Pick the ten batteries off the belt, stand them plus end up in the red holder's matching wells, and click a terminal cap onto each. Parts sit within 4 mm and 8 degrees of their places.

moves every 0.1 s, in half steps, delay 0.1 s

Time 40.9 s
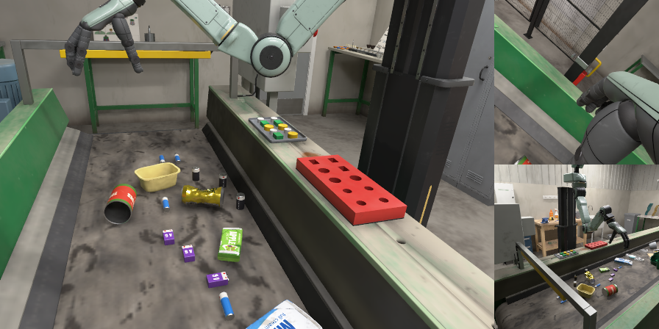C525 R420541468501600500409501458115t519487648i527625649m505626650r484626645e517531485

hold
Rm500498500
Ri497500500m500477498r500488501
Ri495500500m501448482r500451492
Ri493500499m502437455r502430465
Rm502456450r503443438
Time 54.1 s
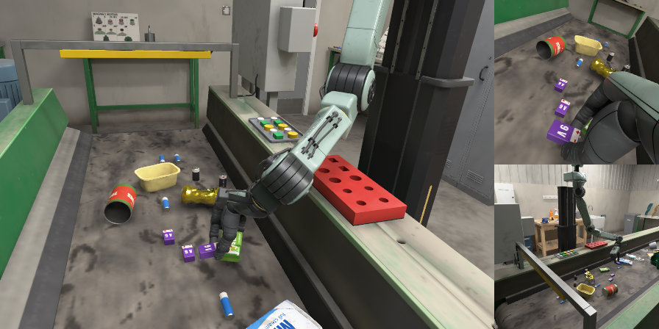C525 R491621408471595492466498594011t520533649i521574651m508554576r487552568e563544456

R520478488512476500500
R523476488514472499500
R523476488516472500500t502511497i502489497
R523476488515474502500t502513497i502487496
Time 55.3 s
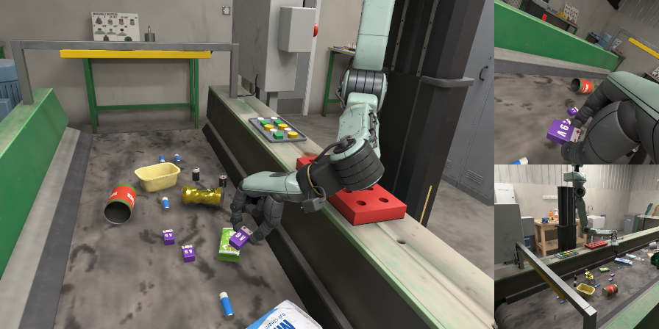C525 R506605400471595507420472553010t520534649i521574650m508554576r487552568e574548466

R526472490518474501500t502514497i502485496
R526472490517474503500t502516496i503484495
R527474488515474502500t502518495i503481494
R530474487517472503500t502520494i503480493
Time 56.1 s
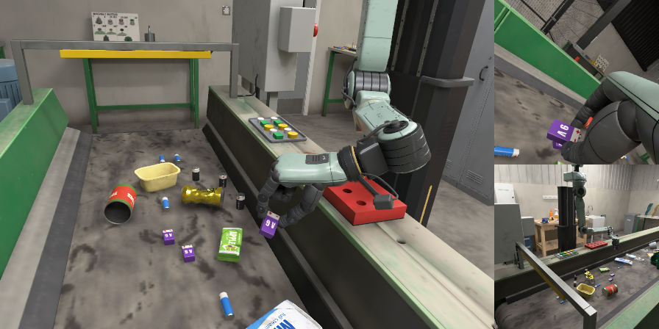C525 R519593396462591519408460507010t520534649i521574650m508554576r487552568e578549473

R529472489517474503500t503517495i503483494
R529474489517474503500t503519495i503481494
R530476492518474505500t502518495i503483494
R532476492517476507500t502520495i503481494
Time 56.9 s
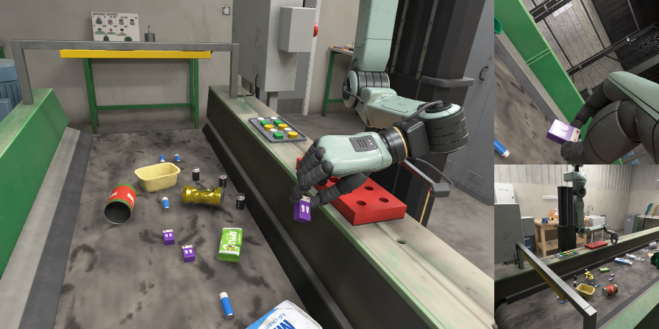C525 R532580392446581524419458460010t521534649i521573650m508554576r487552568e579549481

R532480495517474507500t501516496i502485495
R533480498517476507500t501510498i501491497r500500499
R535478499514476508500
R535480499514474508500t501511497i501489497
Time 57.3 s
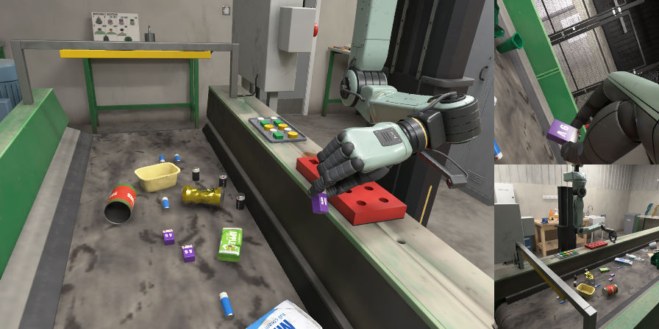C525 R539575391437574522431459440012t520533649i521574650m508554576r487552567e579549485

R532482500516474509500
R531484501516474509500t502513497i502487497
R531486501516474509500t502515497i503485496
R531484501516474509500t502516496i503483495
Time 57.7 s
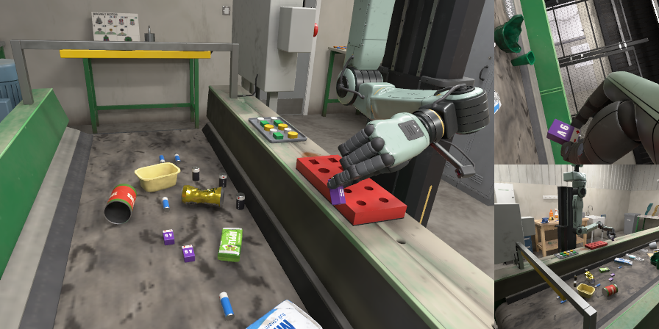C525 R547571391428567517448464422011t521534649i521574651m508554576r487552567e577549490

R530484503513476510500t502519495i503482493
R530484503513474510500t502520494i503480492
R532486504515474511500t501519495i502482494
R533488507513474510500t502520494i503480493
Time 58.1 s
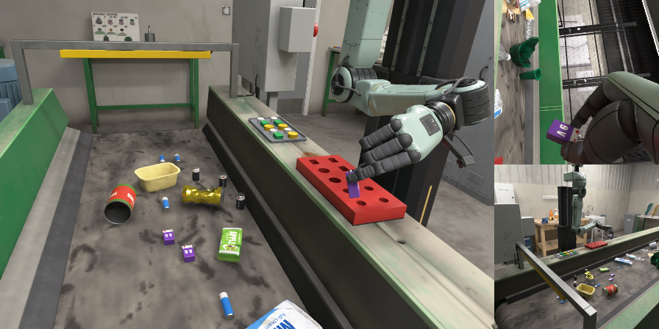C525 R554567391419558507471471409011t521534649i521573650m508554576r487552567e574549496

R531488506513474510500
R531488506512474511500
R530488508512474511500
R530490508512474511500t502518495i502482494
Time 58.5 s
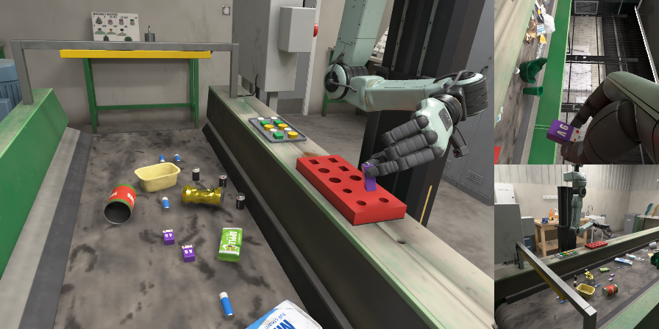C525 R560564392414552497490477403011t520534649i522574650m508554576r487552567e570548501

R529488509512474511500t502520494i502480493
R529488509512474511500i503480493
R529488509511474513500
R529488509511474513500
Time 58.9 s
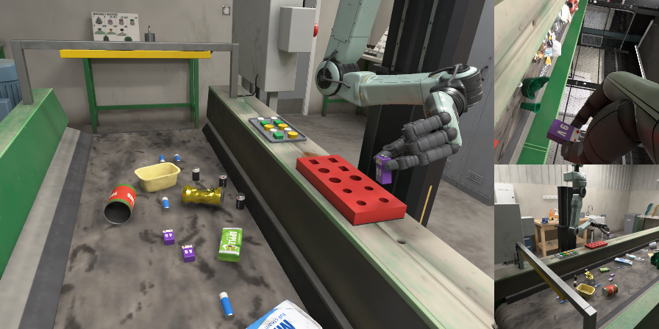C525 R568560394412543481515487402011t520534649i521574650m508554576r487552567e565546506

R526490510511474513500
R527490508509474512500
R526492507508476511500
R521492507506480510500
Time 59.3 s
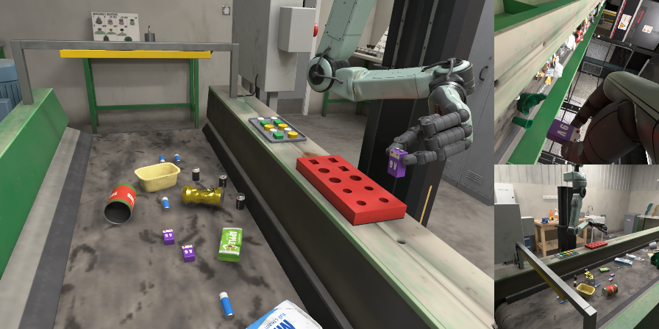C525 R574558395413537468532496406011t520534649i521574650m508554576r487552567e559544509

R515494506505486507500t502517495i502483494
R508496502503492504500t501511498i501488497
R503498499t501509498i501490497
hold
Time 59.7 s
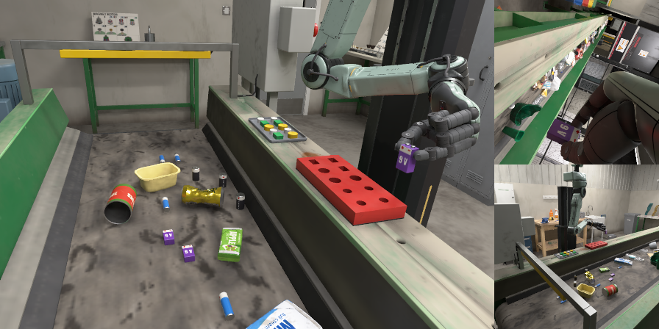C525 R577557396414534461541501409011t520534649i521574650m508554576r487552567e557543510

hold
hold
B500500504
B500500511
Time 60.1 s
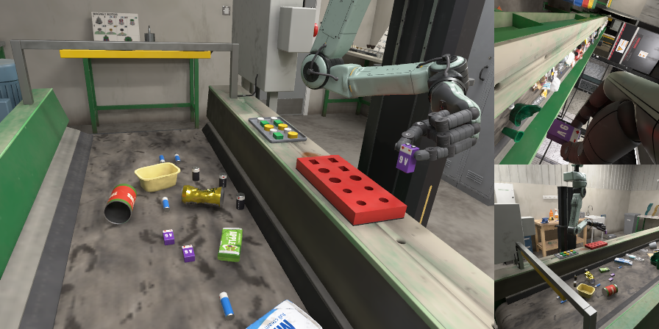C525 R577557396414534461542500409012t521533649i521574650m508554576r487552567e557544510

B500500518
B500500525
B500500533
R502500501 B500500539
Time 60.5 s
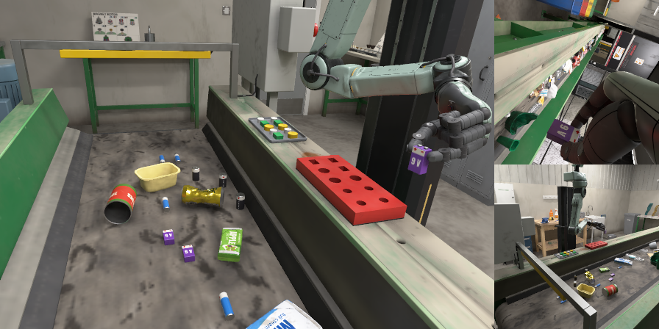C525 R584557394418534455548500412012t521533649i521574650m508554576r487552567e556544507

B500500545
B500500550
B500500554
B500500558
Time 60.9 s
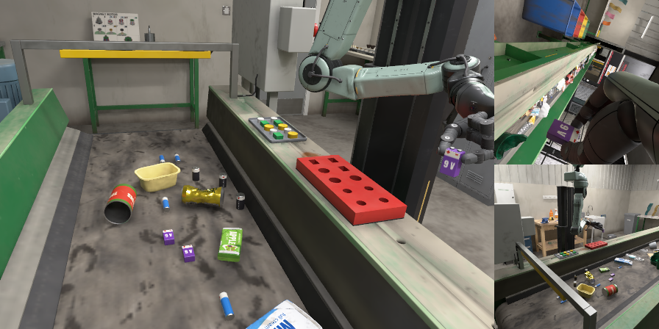C525 R602557394427534441563500422012t521533649i521574650m508554576r487552567e554544501

B500500562
B500500564
B500500565
B500500566
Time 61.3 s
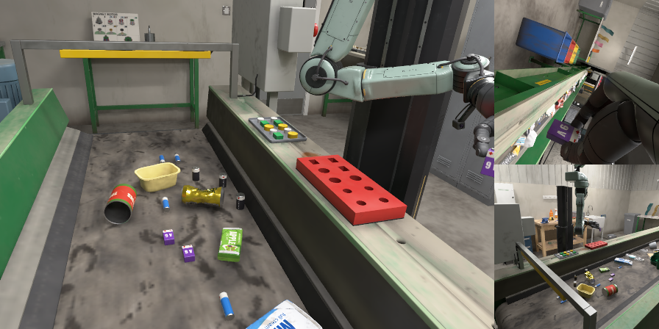C525 R621557397440534428577500436012t521533649i521574650m508554576r487552567e553544492

R502500501500498500500 B500500566
B500500565
B500500563
B500500560
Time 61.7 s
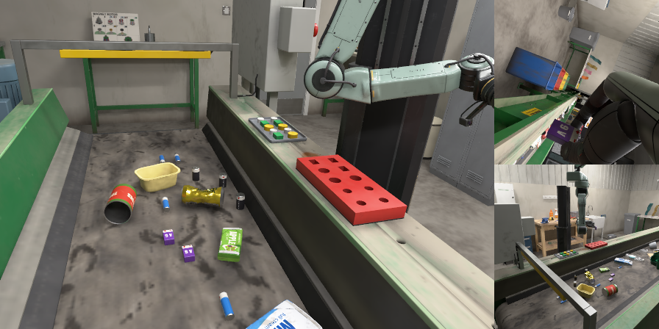C525 R638557403454534418588500452012t521533649i521574650m508554576r487552567e554543483

B500500556
B500500552
B500500547
R498498499 B500500542
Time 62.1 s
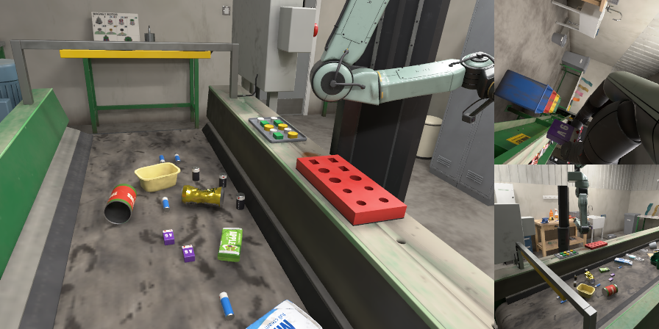C525 R653557411468534411594500467012t521533649i521574650m508554576r487552567e556543476

B500500536
B500500529
B500500522
B500500515
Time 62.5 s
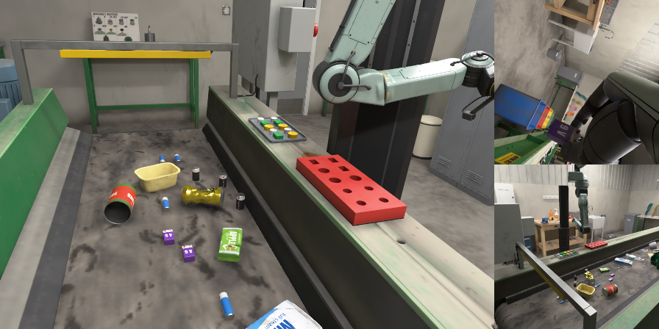C525 R660557416477534409597500476012t521533649i521574650m508554576r487552567e558543472

R498500499 B500500508
B497500502
B489500499
B479500499
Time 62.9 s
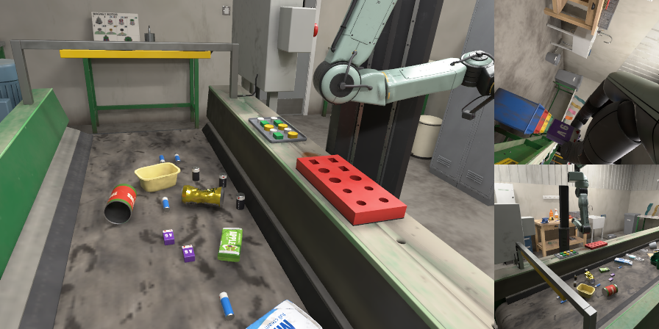C525 R661557418478534409597500477012t521533649i521574650m508554576r487552567e558543474

R502498505499502502500 B469500499
B461500499
B454500499
B448500499
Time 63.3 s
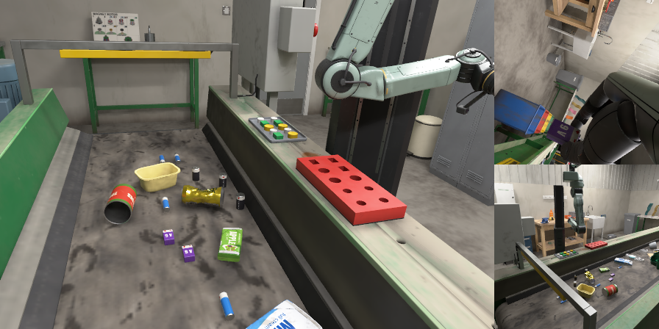C525 R665557435477534409597501476012t521533649i521574650m508554576r487552567e563544490

B444500499
R501500503 B443500499
B443500499
B445500500
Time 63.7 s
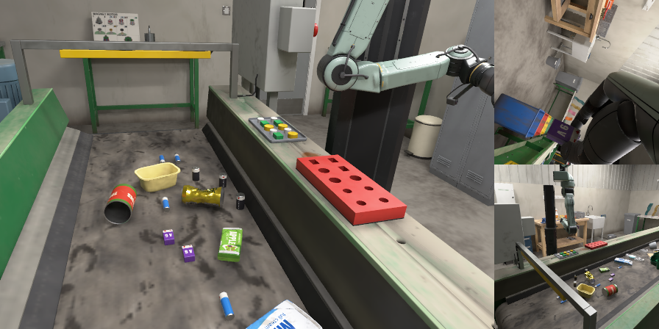C525 R671557459477534409597501476012t521533649i521574650m508554576r487552567e569544515

B449500500
B455500499
B463500499
B471500500
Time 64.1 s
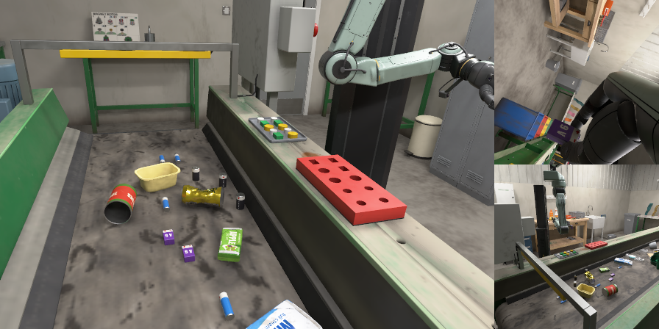C525 R675557479477533409597501476012t521533649i521574650m508554576r487552567e574544535

B481500500
B492500500
B499500497
B500500492
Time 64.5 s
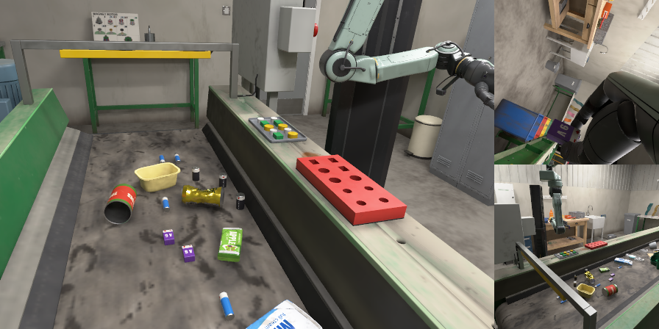C525 R676557484476534409597501475012t521533649i521574650m508554576r487552567e575544540

B500500485
B500500478
B500500472
B500500466
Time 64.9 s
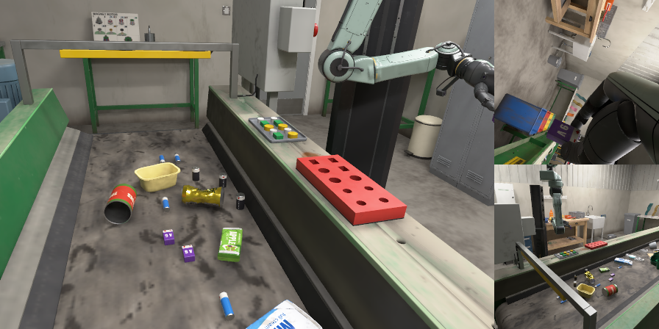C525 R671557480471534411595501469012t521533649i521574650m508554576r487552567e574544542

B501500460
R499500497 B501500455
R498500499 B500500450
B499500446
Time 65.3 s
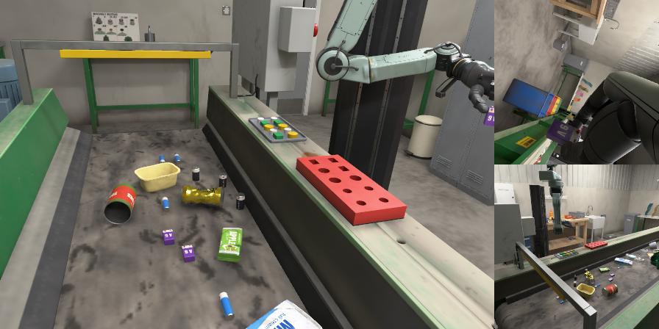C525 R658557471457534416589501454012t521533649i521574650m508554576r487552567e571544548

B500500442
B500500439
B500500437
B500500435
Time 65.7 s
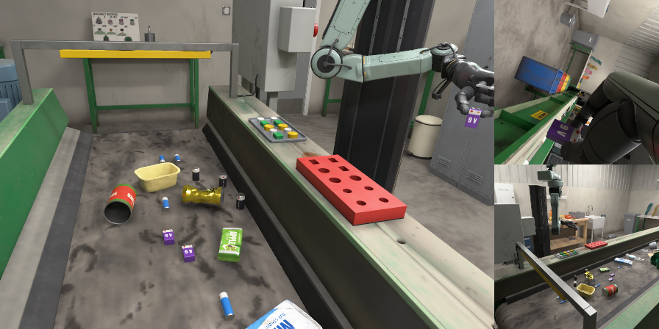C525 R642557465444534425580501440012t521533649i521574650m508554576r487552567e570544556

B500500433
B500500433
B500500434
B500500435
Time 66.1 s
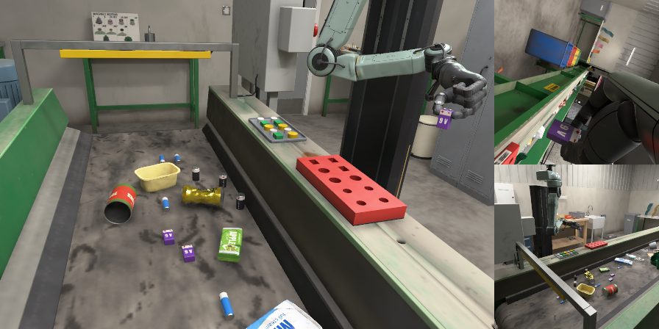C525 R619557461428534440564501423012t521533649i521574650m508554576r487552567e570544565

B500500436
B500500438
B500500441
B500500444
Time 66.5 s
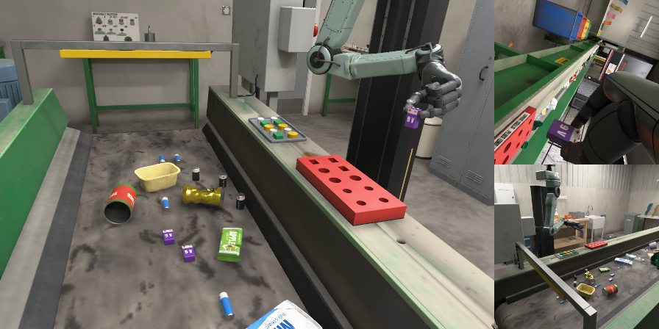C525 R601557462418534455549501413012t521533649i521574650m508554576r487552567e572544574

B500500448
B500500453
B500500459
B500500464
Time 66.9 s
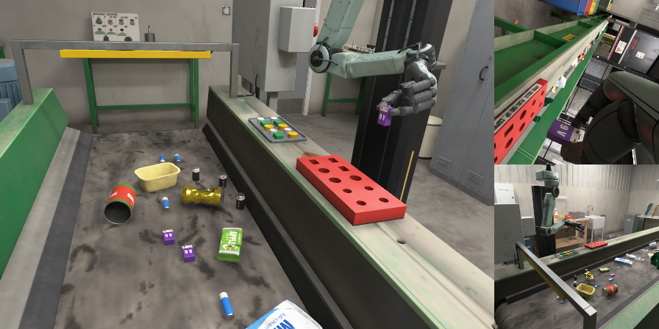C525 R588557464412534465537501407011t521533649i521574650m508554576r487552567e574544580

B500500470
B500500476
B500500483
R501500498 B500500490
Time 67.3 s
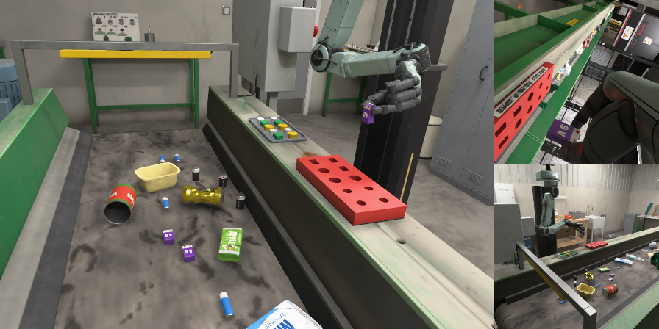C525 R581557467410534472530501405011t521533649i521574650m508554576r487552567e576543583

B501500496
B508500499
Rt500510498 B521500501
B534500501
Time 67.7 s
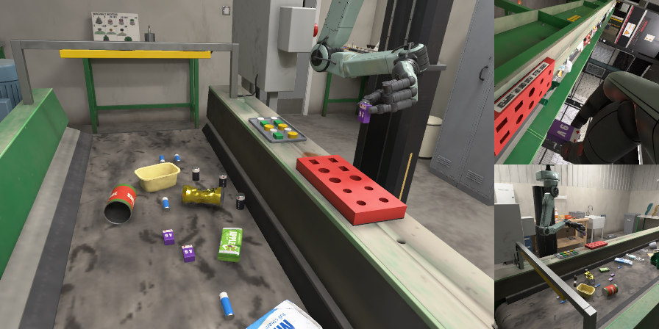C525 R576556465410533473529501404012t520533649i521574650m508554576r487552567e572544582

B542500501
B546500501
B545500501
B538500500
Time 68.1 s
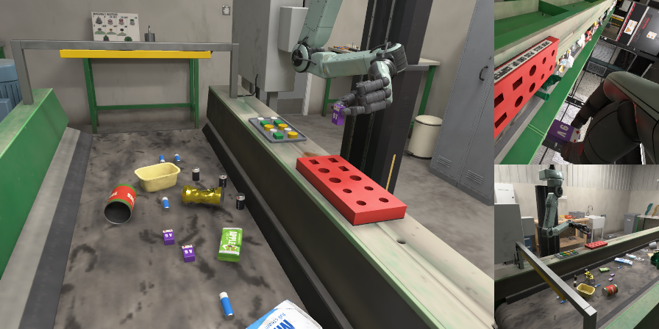C525 R557557459410534473529501404012t520533649i521574650m508554576r487552567e553544576

B526500500
B512500500
hold
hold
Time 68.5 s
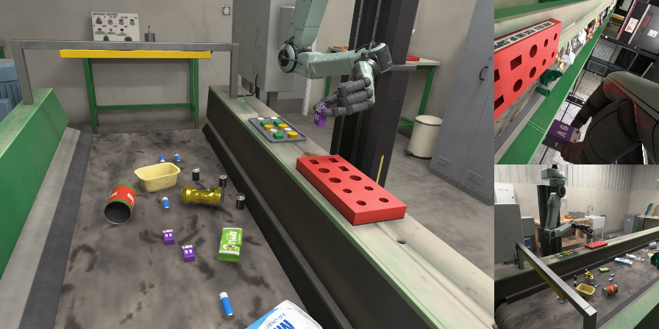C525 R550557457410534473529501404012t520533649i521574650m508554576r487552567e547544574

hold
hold
hold
hold
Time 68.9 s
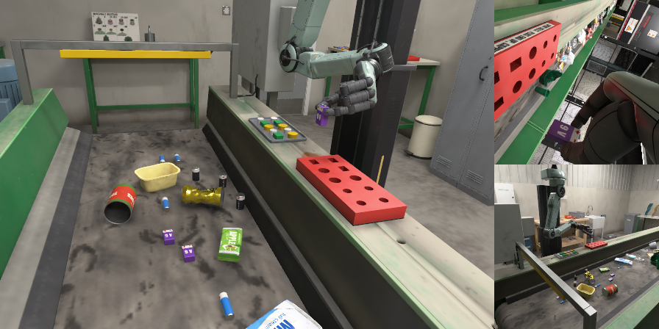C525 R551557457410534473529501404012t520533649i521574650m508554576r487552567e547544574

hold
R502506501
R501514498
R499526497
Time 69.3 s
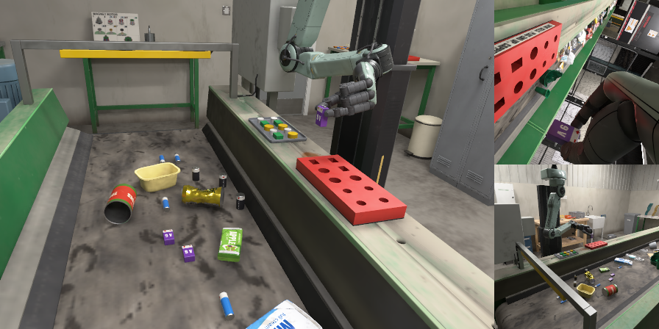C525 R551558457410534473529501404012t520533649i521574650m508554576r487552567e547544574

R497538496500502500500
R497546498
R498548499
R498546499500500500500
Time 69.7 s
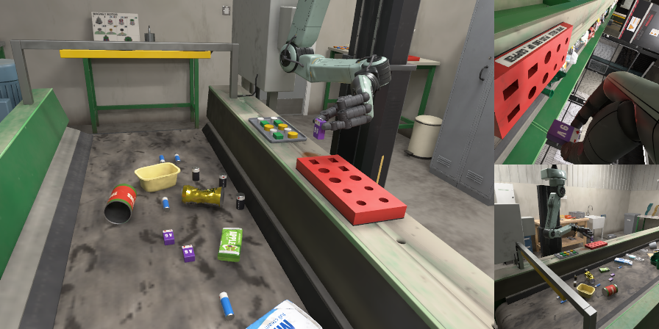C525 R551568457409533474528501404012t520533649i521574650m508554576r487552567e547544574

R497540498
R498534499
R499530502
R499526502
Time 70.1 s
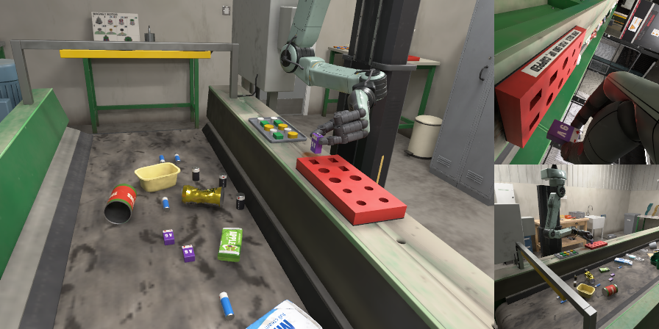C525 R550576457409533474528501404012t520533649i521574650m508554576r487552567e548544573

R500520500
R500514500
R500508500
hold
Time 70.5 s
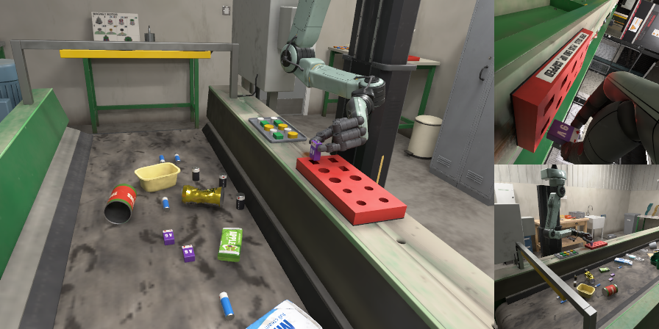C525 R550580457409533474528501404012t520533649i521574650m508554576r487552567e548544573

hold
hold
R502502501
R502504501
R503506499
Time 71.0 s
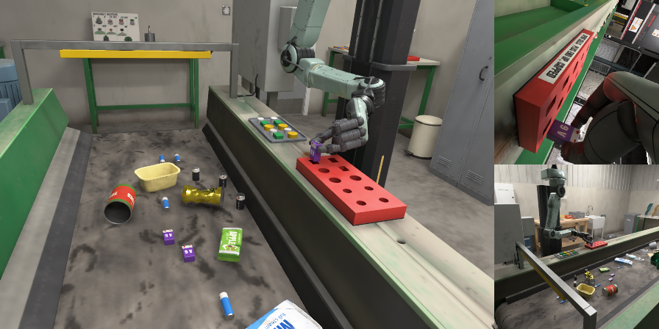C525 R550580457409533474528501404012t520533649i521574650m508554576r487552567e548544573

R502508501
R500508500
R500508500
R500508500
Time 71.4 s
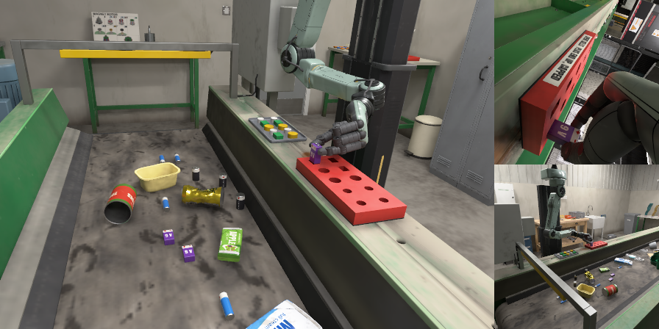C525 R550582457409533474528501404012t519533649i521573650m508554576r487552567e548544573

Rt503512497i502488497
R498506499t504514496i502487496r500500501
Rt504516496i502485495
Rt505518495i503483494
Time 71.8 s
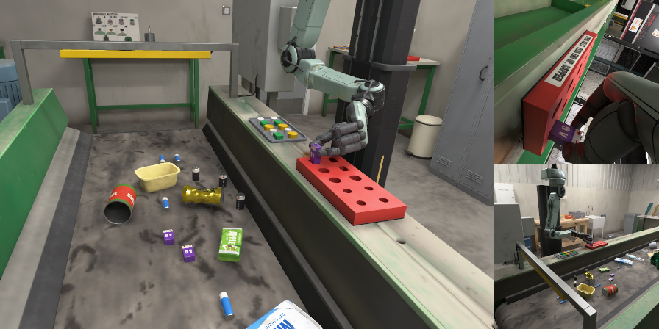C525 R550582457409533474528501404011t518533649i521573650m508554576r487552568e548544573

Rt505520495i503482494
R500504500t505521494i503481493
R500500500
R500498500
R500496500
R500494500t504515497i502487496
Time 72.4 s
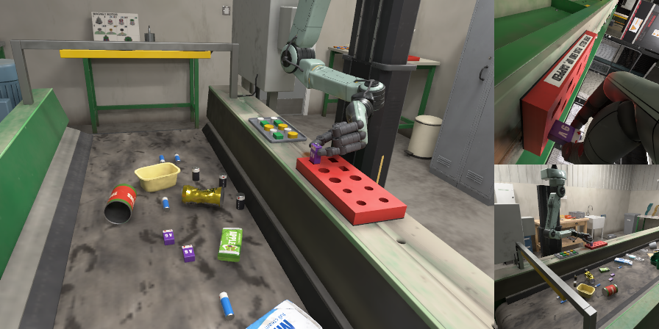C525 R550582457409533474528501404011t519534649i521573650m508554576r487552568e548544573

R498494499t503510498i501492498r500500499
hold
hold
hold
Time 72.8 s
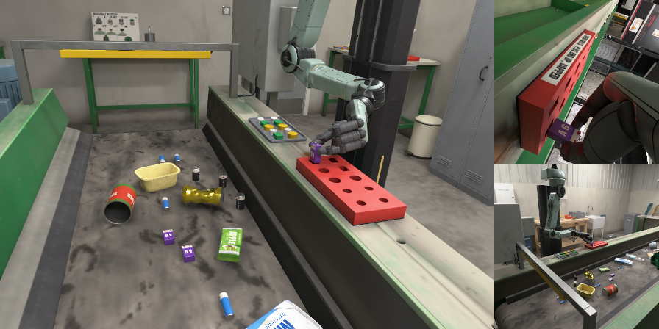C525 R550581457409533474528501404012t521533649i521574650m508554576r487552567e548544573

R500500500502500501500
R500502500504498505500
R500500500506496506500
R499500502507494504500
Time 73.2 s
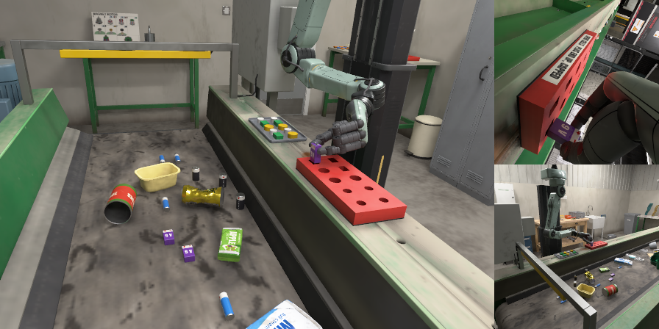C525 R550581456409532473530505405012t521533649i521574650m508554576r487552567e548544573

R499500502505496503500
R500500500505496503500
hold
hold
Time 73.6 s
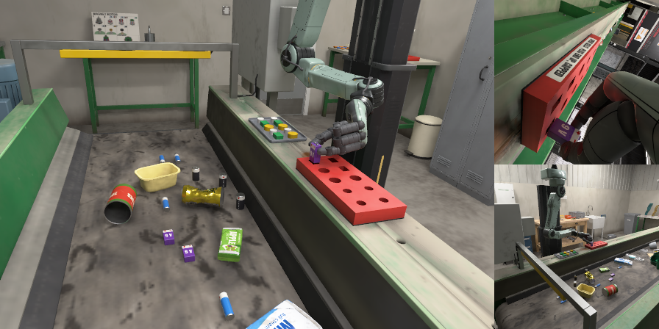C525 R550581457409531472532509406012t521533649i521574650m508554576r487552567e548544574

R498500499502498501500
R498500499503498502500t500510498i501490497
hold
R502502501
